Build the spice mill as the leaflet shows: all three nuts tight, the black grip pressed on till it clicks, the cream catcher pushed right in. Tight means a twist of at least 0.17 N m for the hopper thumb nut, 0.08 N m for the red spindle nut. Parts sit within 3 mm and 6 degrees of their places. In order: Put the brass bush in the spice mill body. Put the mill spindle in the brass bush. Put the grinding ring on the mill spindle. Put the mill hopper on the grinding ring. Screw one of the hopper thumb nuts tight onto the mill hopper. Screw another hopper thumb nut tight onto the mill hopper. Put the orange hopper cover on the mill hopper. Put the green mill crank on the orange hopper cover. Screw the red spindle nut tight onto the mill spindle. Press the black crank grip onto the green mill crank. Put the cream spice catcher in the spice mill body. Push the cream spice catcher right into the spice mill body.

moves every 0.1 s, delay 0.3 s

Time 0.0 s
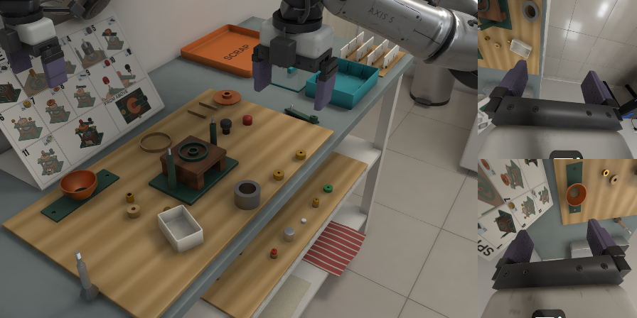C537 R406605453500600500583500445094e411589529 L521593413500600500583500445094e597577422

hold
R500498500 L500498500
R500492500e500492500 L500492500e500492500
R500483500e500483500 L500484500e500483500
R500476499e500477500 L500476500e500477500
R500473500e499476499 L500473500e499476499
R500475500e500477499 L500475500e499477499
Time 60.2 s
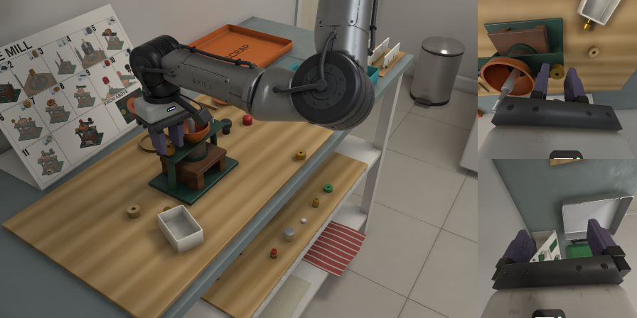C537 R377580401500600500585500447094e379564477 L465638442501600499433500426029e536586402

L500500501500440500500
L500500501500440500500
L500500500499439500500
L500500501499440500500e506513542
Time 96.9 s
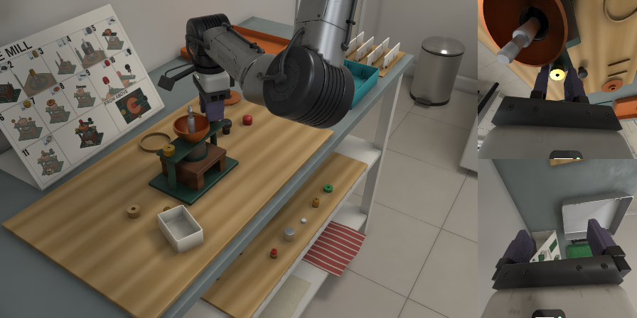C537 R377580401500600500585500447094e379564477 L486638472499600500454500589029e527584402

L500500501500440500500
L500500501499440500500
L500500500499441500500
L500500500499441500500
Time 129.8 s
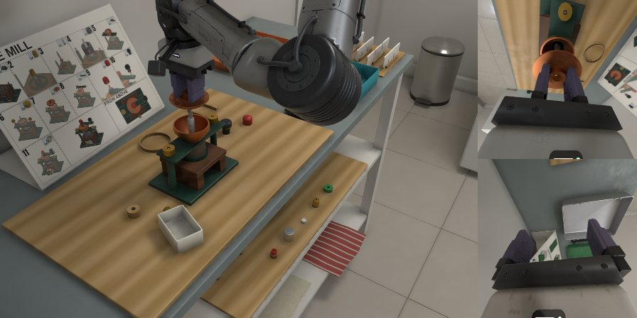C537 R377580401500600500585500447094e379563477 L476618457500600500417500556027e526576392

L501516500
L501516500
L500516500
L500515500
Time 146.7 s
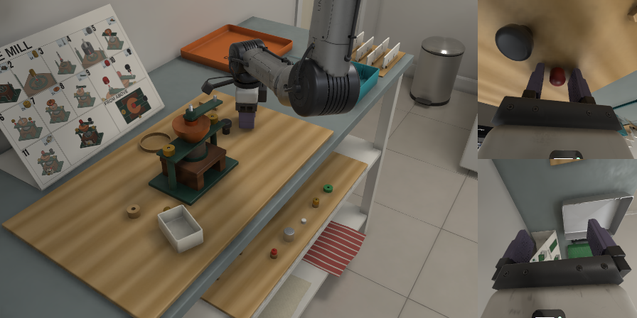C537 R377580401500600500585500447094e379563477 L506667510500600500508500600043e538602437

hold
hold
L500499500
L500492500
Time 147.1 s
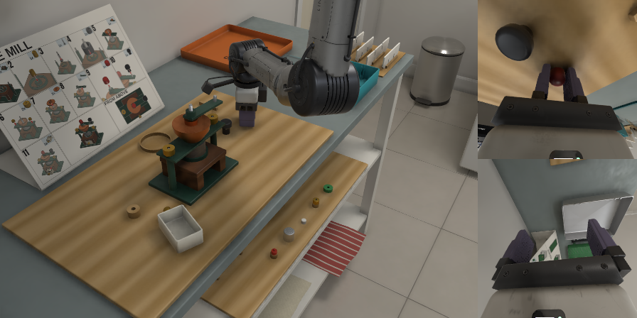C537 R377580401500600500585500447094e379563477 L506667510500600500508500600025e538602437

L500484500
L500481500
L500483500
L500490500
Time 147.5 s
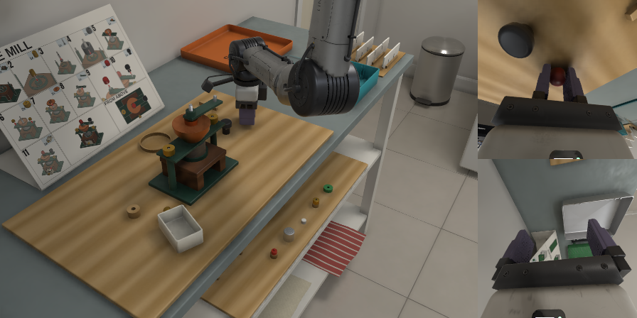C537 R377580401500600500585500447094e379563477 L506664510500600500508500600025e538602437

L500496500
hold
L500500500
L500499500
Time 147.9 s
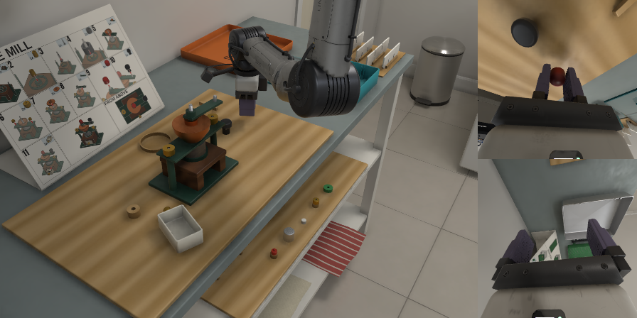C537 R377580401500600500585500447094e379563477 L506659510500600500508500600025e538602436

L500490499500497500500
L499478497500493500500
L496464492500487500500
L491456486500481500500
L487454478500477500500
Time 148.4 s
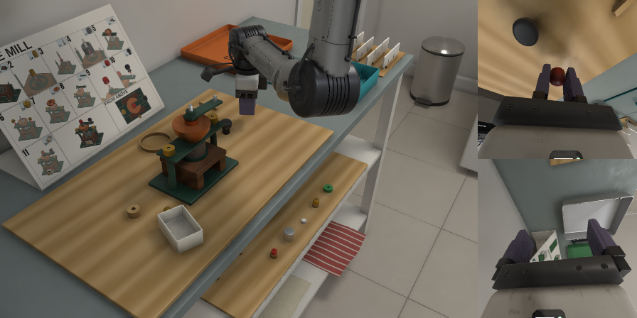C537 R377580401500600500585500447094e379563477 L506657510500600500507500600025e538602436

L484456471500474500500
L481460466499472500500
L479464463499471500500
L477468460500470500500e509499495
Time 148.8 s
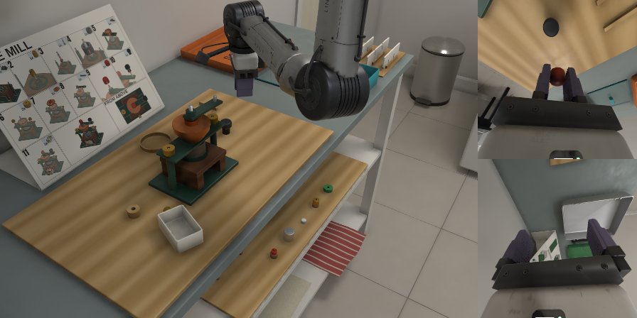C537 R377580401500600500585500447094e379563477 L503640504500600500482500598025e542601433

L476472457500470500500e507499495
L475476456499470500500e501497492
L473479454499471500500e489492479
L473484452500473500500e486489472
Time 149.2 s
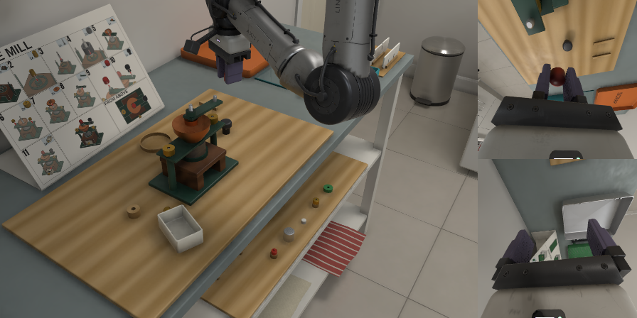C537 R377580401500600500585500447094e379564478 L494624489500600501443499582025e546600429

L473489453500477500500e488489473
L478497462500482500500e490487473
L483504471500487500500e491484471
L490512482500493500500e494486476
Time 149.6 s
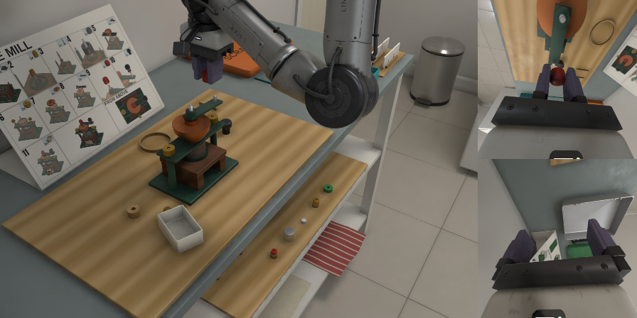C537 R377580401500600500585500447094e379564477 L483615470500600500415500552025e543597422

L496516492500497500500e500492487
L500512499
hold
L500500500
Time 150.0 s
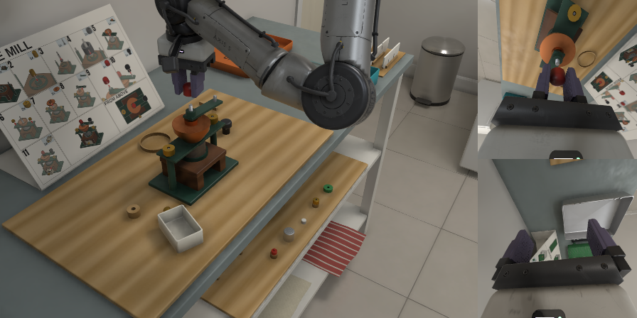C537 R377580401500600500585500447094e379563477 L476617457500600500406500534025e540592411

hold
L500500501
L501502502
L501504502
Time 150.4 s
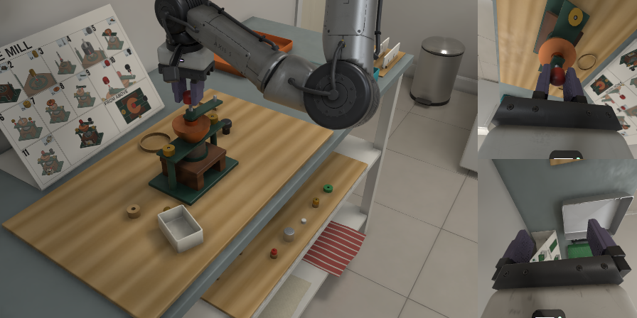C537 R377580401500600500585500447094e379563477 L476620457500600500406500534025e540591410

L501506501
L500506500
L500506500
L500505501
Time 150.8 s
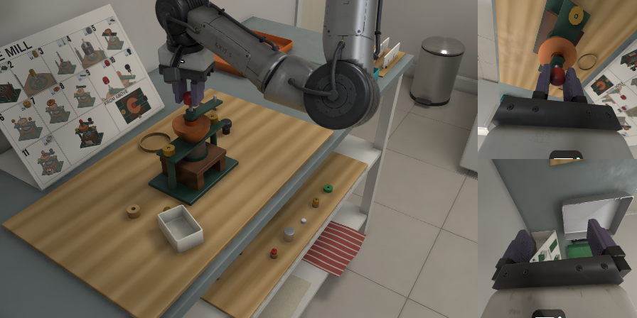C537 R377580401500600500585500447094e379563477 L476621457500600500406500534025e541591410

hold
L500501500
hold
hold
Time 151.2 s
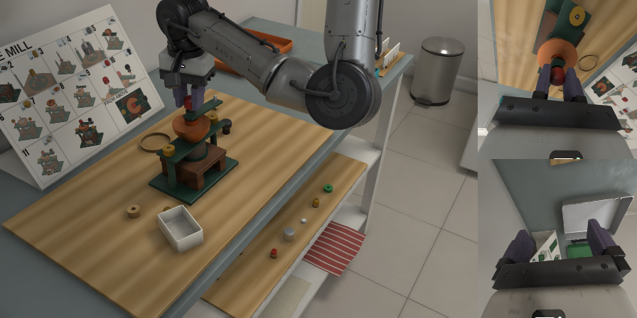C537 R377580401500600500585500447094e379563477 L476623457500600500406500534025e541592410

L500502500
L500504500500503500500
L500504500500520500500
L500503500500539500500
L500504499500549500500
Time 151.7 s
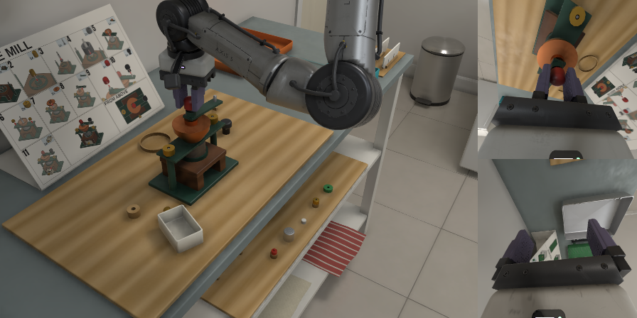C537 R377580401500600500585500447094e379563477 L476624457500600500406500534025e541592410

L500504500500551500500
L501505500500552500500
L501505500500552500500e480479479
L501505500500552500500e480479481
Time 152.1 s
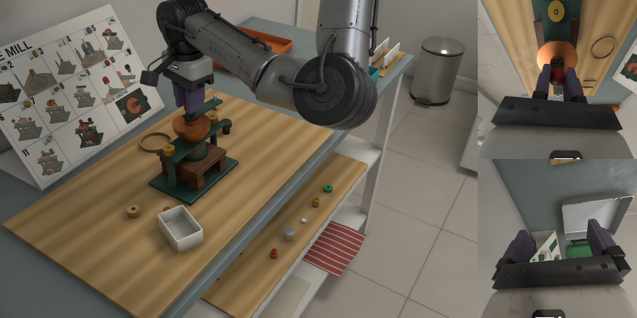C537 R377580401500600500585500447094e379563477 L476624457500600500438500578025e536586403

L501505500500551500500e478477483
L500505499500551500500e476475484
L500504499500552500500e475474485
L501503500500552500500e474474487
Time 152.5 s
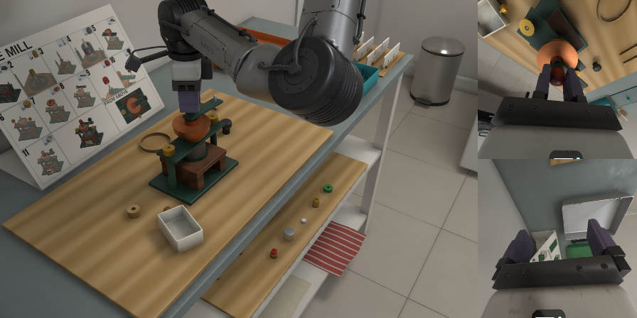C537 R377580401500600500585500447094e379563477 L476624457500600500508500600025e527577393

L501501500500548500500e470470489
L500501499500531499500
L500501499500512499500
L501501500
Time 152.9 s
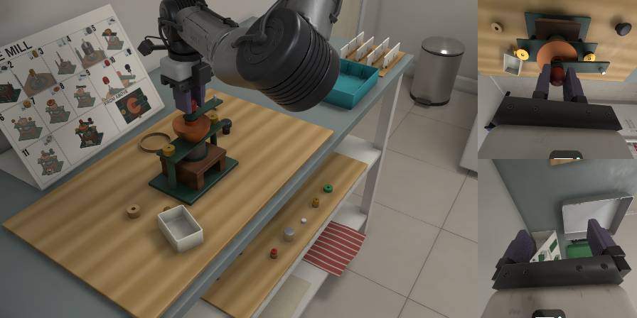C537 R377580401500600500585500447094e379564477 L476624457499600500578501563025e513563386

hold
hold
L501501500500500500514
L501501500500500500509
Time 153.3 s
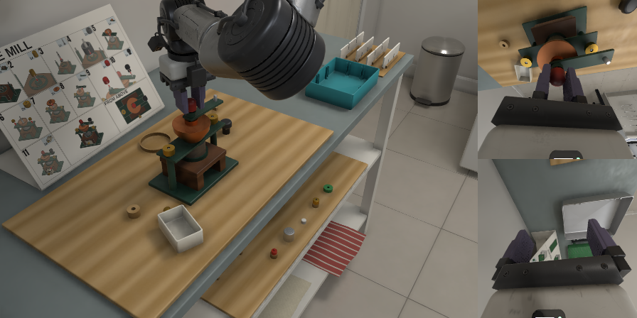C537 R377580401500600500585500447094e379564477 L476624457500600500584500554025e511560385

hold
L500501500
hold
hold
L500500500500496500500
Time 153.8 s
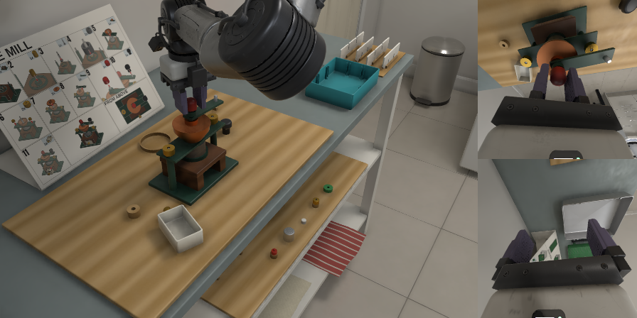C537 R377580401500600500585500447094e379564477 L476624457499600500584500554034e511560385

L500499500500476500500
L500498501500454500500
L500498501500442500500
L500499500500440500500
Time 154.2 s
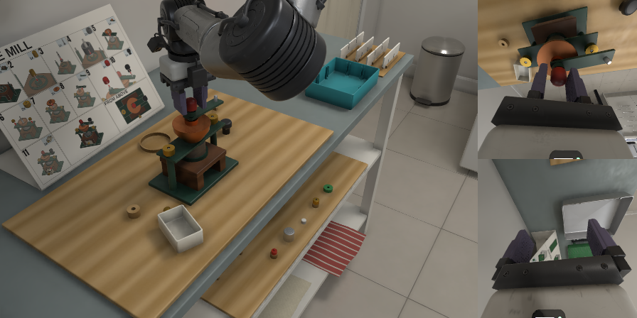C537 R377580401500600500585500447094e379564477 L476624457500600500581500559034e511561385

L500500500500440500500e531531519
L500501500500440500500
L500501500500440500500
L500501500500440500500
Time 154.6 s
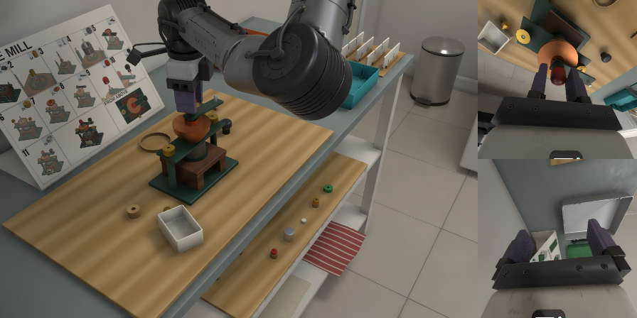C537 R377580401500600500585500447094e379564477 L476624457500600500512500599034e521571389

L500500500500440500500e526527529
L500500501499441500500
L500500501499441500500
L500500500500441500500
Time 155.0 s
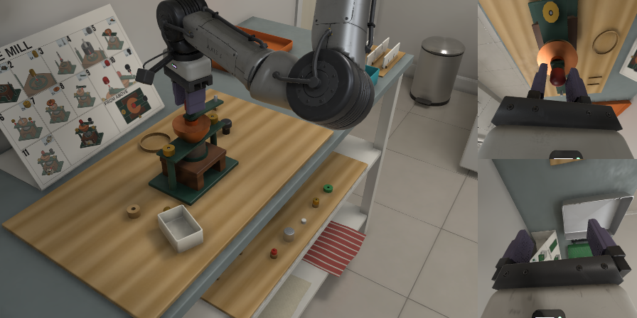C537 R377580401500600500585500447094e379563477 L476624457500600501431500573034e533583399

L500501500500440500500
L500501500499440500500e519520543
L500500500499440500500
L500500501500440500500
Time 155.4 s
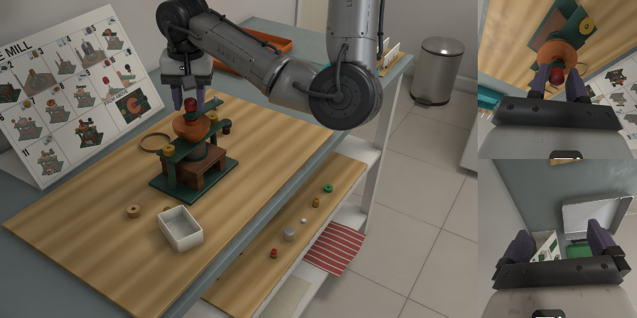C537 R377580401500600500585500447094e379563477 L476624457500600501400500494034e543593413

L500500500500441500500
L499500500500441500500
L500500501499441500500
L500500501499440500500
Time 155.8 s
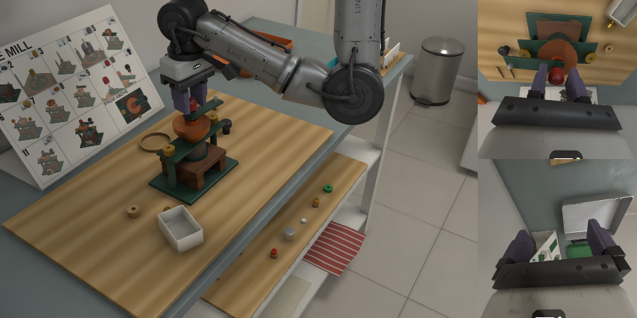C537 R377580401500600500585500447094e379563477 L476624457500600501441501419034e550601431

L500500501499440500500
L499500500500441500500
L499500500500441500500
L499499500499441500500
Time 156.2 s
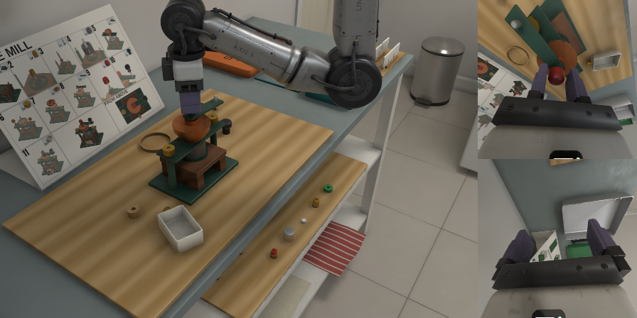C537 R377580401500600500585500447094e379563477 L476624457500600500524500403034e553604452

L499500501499441500500
L499500501499440500500
L499500500499440500500e485484548
L499500500499445500500e490490527
